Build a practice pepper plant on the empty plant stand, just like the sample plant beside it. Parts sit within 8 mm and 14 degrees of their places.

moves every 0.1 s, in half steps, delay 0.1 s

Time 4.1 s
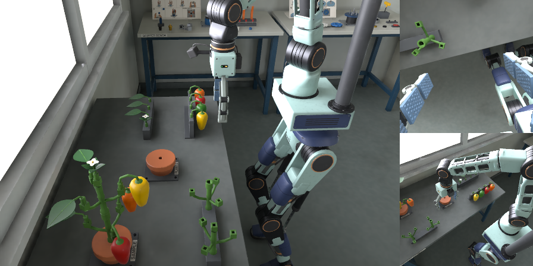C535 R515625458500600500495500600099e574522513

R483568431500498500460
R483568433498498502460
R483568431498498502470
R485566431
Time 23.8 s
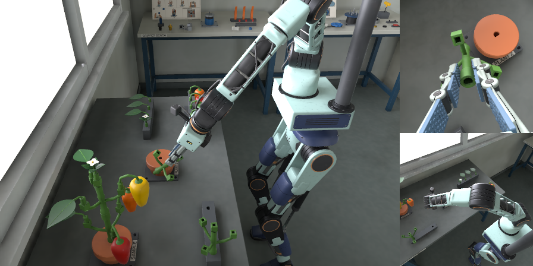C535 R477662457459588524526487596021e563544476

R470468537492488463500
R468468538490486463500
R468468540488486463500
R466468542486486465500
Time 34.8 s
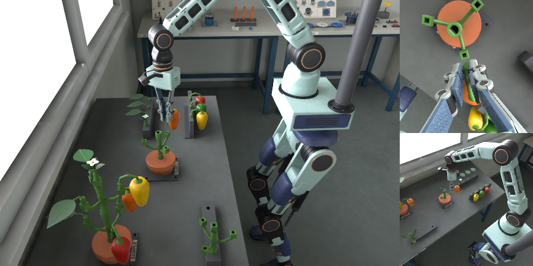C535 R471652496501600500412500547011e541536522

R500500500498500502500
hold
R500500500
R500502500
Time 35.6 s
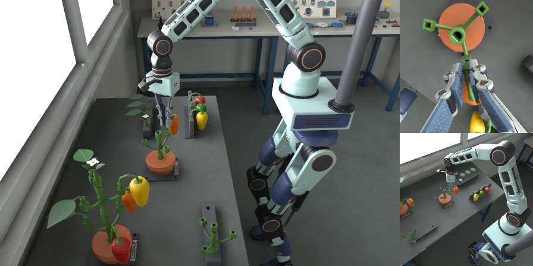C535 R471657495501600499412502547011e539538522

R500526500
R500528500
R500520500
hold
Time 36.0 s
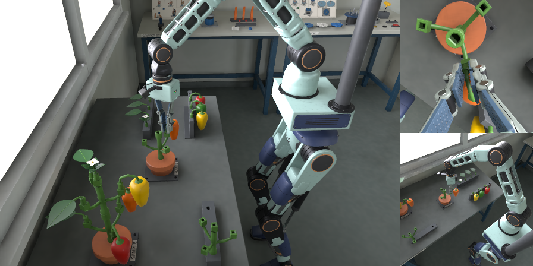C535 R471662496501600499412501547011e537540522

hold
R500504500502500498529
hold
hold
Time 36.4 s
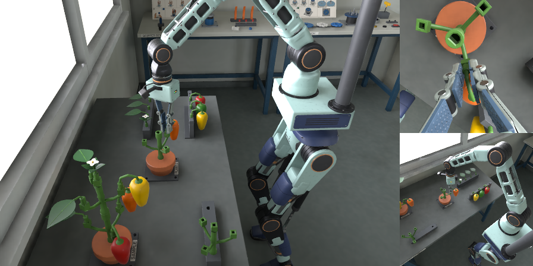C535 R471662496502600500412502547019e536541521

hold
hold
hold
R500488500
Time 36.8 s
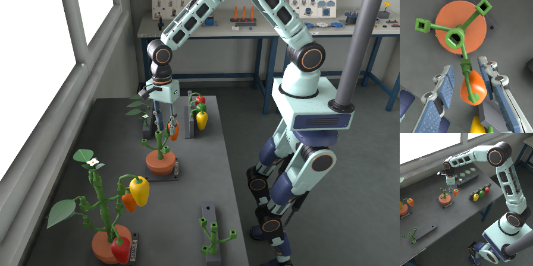C535 R471662496502600500412502547040e536541521

R500468500
R500442500500502500500
R498418502500506500500
R494412515500512500500
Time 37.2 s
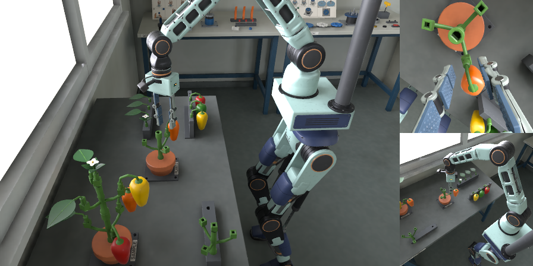C535 R471653496502600500412502548040e539538522

R485422534500520500500
R474450557500528500500
R464482578500532500500
R461510589500536500500
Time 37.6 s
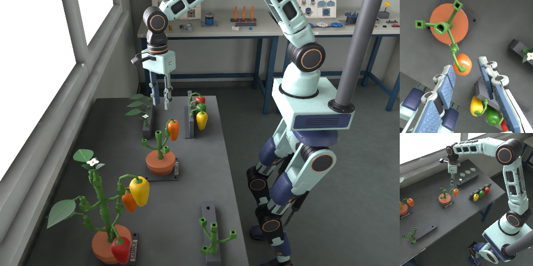C535 R466639507501600499423501564040e544534526

R459528591502542500500
R461540585502544500500
R462548582500544500500
R465554584500544502500
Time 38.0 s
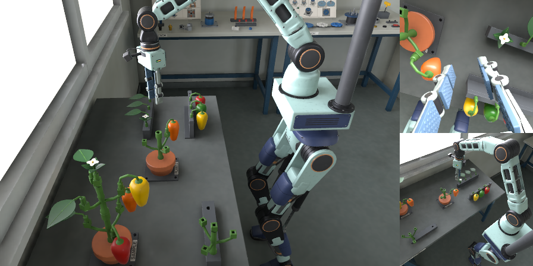C535 R458647526501600499448501585040e536540531

R466554578502542502500
R466556574502542502500
R466562576500540502500
R468564574500536502500
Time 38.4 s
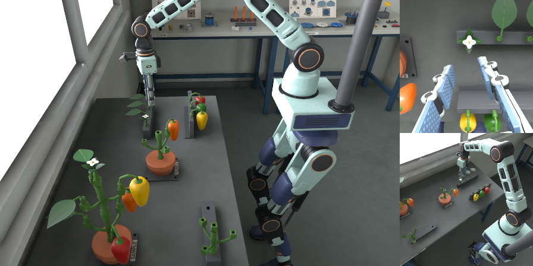C535 R451657541501600500473501596040e530546534

R469564572502532502500
R474560559500524502500
R481548544500514502500
R489530525500508502500
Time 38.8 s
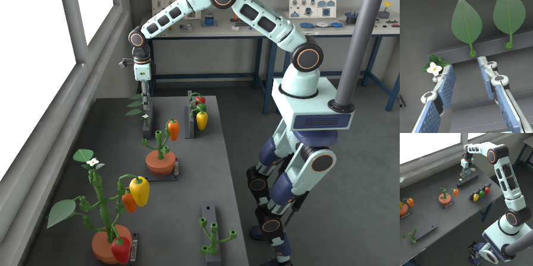C535 R445672556500600499495501600040e520559541

R495512509
hold
R500500500
R500500500
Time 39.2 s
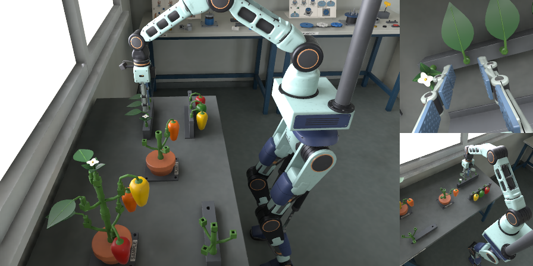C535 R445673557500600500496500600040e520561542

R500508500502500498500
R500520500502500496500
R500534500501500494500
R500542502501500494500
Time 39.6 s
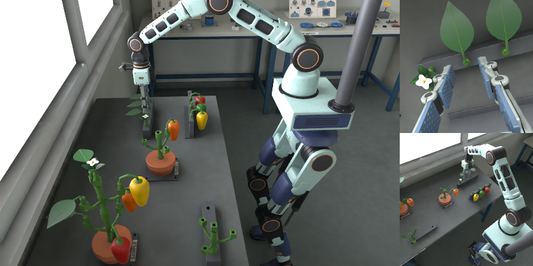C535 R445677557503600500496500600040e518564542

R498540500500500496500
R500532500500500498500
R500518500
R500506500
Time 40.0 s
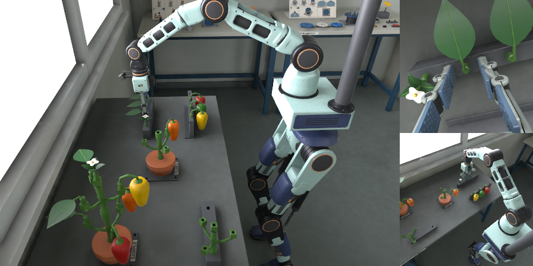C535 R444684557505600501496500600040e515570542

hold
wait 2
R500500500500500500460
hold
hold
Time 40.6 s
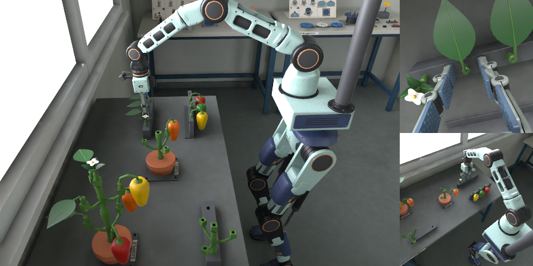C535 R444684557505600501496500600037e515569542

hold
hold
hold
hold
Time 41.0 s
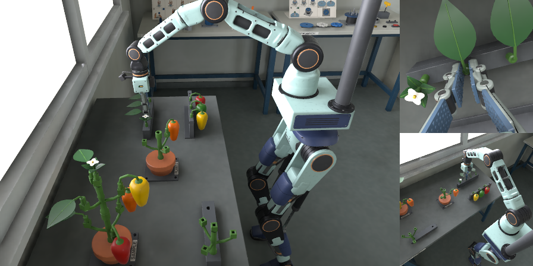C535 R444684557505600501496500600011e515569542

hold
R500488500
R500466500
R502436496
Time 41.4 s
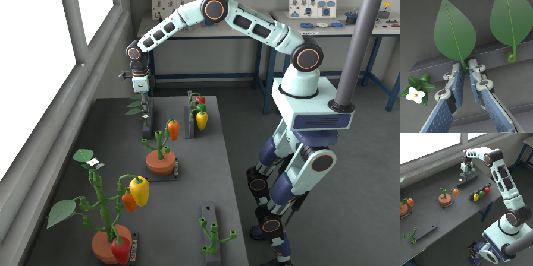C535 R444681557505600501496500600011e516568542

R503412490
R503406470
R506418443500500500500
R509436419
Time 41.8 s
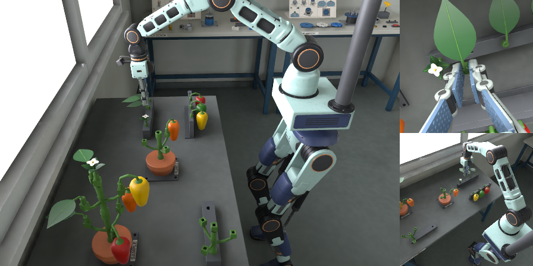C535 R445663550504600500496500600011e522557538

R510448406500500500500
R511460398
R511472398500500502500
R511476394
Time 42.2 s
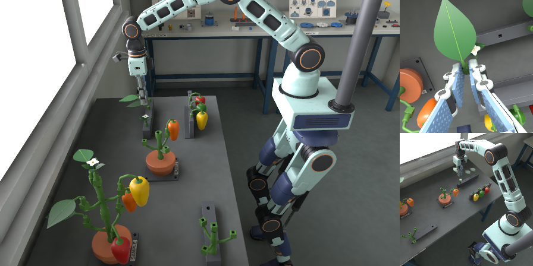C535 R447654529503600501496499600011e527550528

R513480394498500502500
R513486394
R513492394498500502500
R512494390
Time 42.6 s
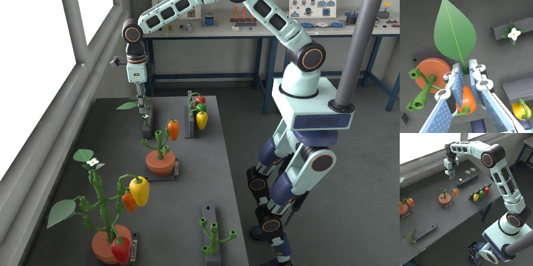C535 R450650509501600500496500600011e529548520

R513498392
R510504404e507512451
R508510427498500502500
R505510455
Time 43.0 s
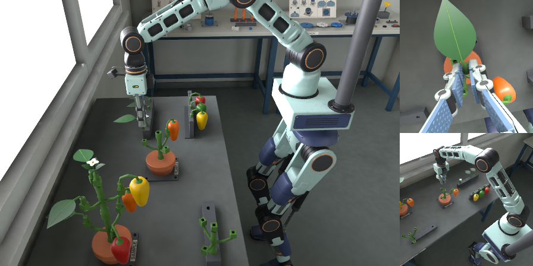C535 R452651486500600500496500600011e531550508

R502504484
R500500498
hold
hold
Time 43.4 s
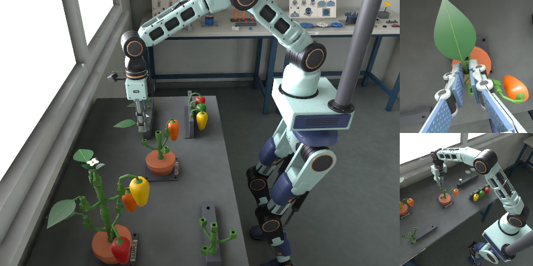C535 R452651484500600500496500600011e531550507

R500512500502500500500
R500524500504500500500
R500528498
R500524500
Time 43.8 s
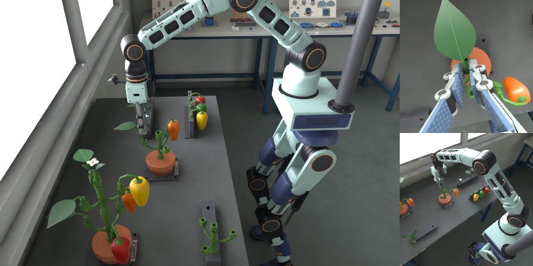C535 R452655483500600501496499600011e530552506

R500522500
R500520500
R500522500
R500524500
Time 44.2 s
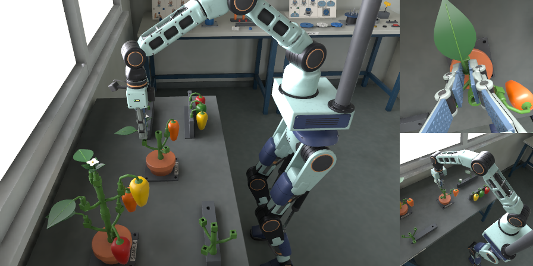C535 R452659483500600501496499600011e529553505

R500516500
hold
hold
R500504500500500500529
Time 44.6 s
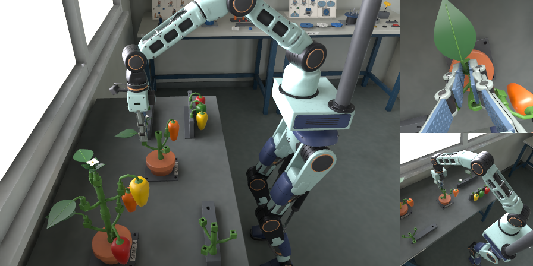C535 R452661483500600501496499600011e528554505

hold
hold
hold
hold
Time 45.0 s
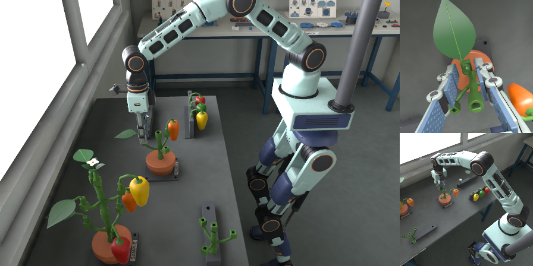C535 R452662483500600501496499600040e528554505

hold
R500486500
R500462500
R506438503
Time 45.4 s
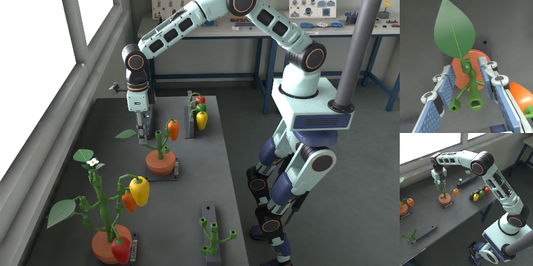C535 R452658483500600501496499600040e529552505

R521424510
R539428530
R554448559
R559476580
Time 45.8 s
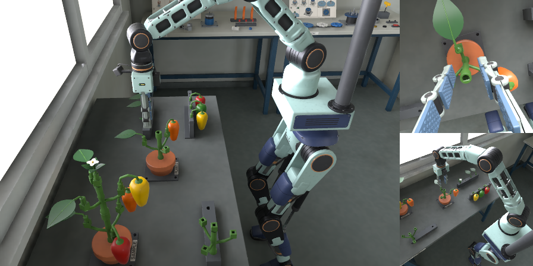C535 R458645488499600501496499600040e536544508

R558494592
R556508597
R552514595
R546518596
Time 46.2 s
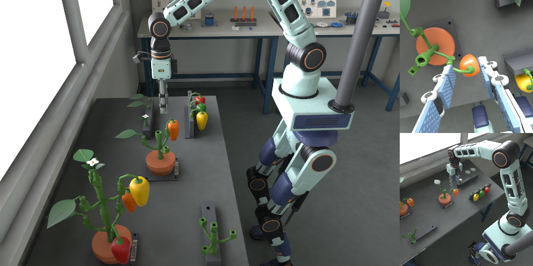C535 R472645510499600501496499600040e549532520

R545522598500500498500
R543526602
R541526600
R537526601
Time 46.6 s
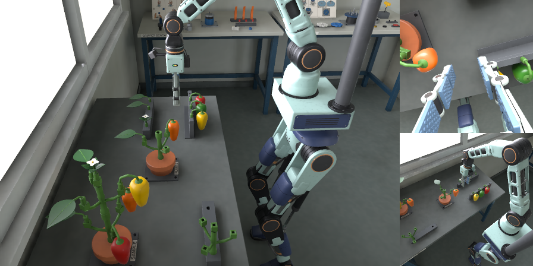C535 R482650532500600500496500600040e553528528

R535528599
R531528601500500500500
R527528604
R521526604
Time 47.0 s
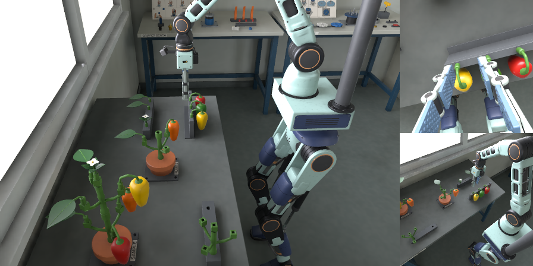C535 R489656554500600500496500600040e553528536

R517524605
R510520597
R504512578500500500500
R501506548
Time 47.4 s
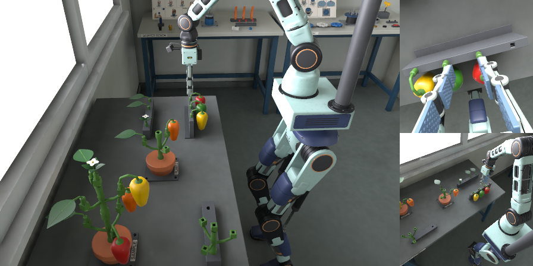C535 R492660574500600499496501600040e550531545

R500502520
hold
hold
R500518498500500502500
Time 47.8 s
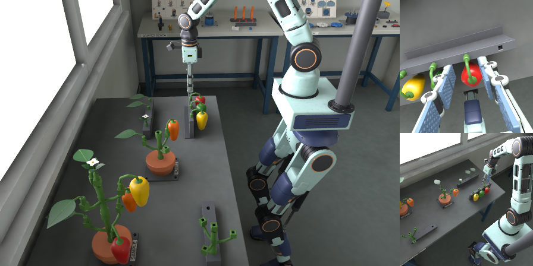C535 R492661577500600500496500600040e549532546

R502536500501500506500
R502550500501500506500
R502552500501500506500
R500546500500500504500
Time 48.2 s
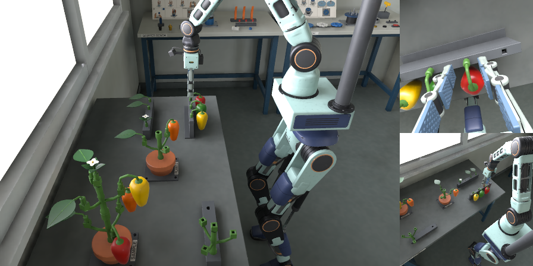C535 R492670577496600500496500600040e546535549

R500530500
R500516500
R500504500
hold
